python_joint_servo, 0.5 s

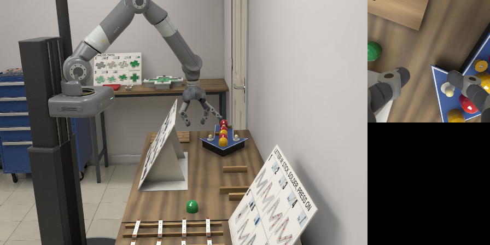R joints -27 39 6 107 -18 38 1, 518 286 128, 3 1 -100, 88 47 4, 52, tips 0 -39 176, 30 124 157, 0 36 178, -30 120 161. Torso joints 862. Base. Camera 872 -1679 700, -20 94 -28, 98 20 -3
arm.servo_j([-0.471, 0.677, 0.113, 1.860, -0.316, 0.668, 0.016])
arm.gripper.move(0.052)
arm.move_thumb(0.000, -0.039, 0.176)
arm.move_index(0.030, 0.124, 0.157)
arm.move_middle(0.000, 0.036, 0.178)
arm.move_ring(-0.030, 0.120, 0.161)
torso.move(0.862)
base.move(0.000, 0.000, 0.000)

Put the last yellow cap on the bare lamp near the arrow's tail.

arm.servo_j([-0.477, 0.478, 0.164, 2.290, -0.318, 0.416, 0.000])
arm.move_thumb(0.000, -0.039, 0.175)
arm.move_index(0.030, 0.125, 0.157)
arm.move_middle(0.000, 0.037, 0.178)
arm.move_ring(-0.030, 0.125, 0.157)
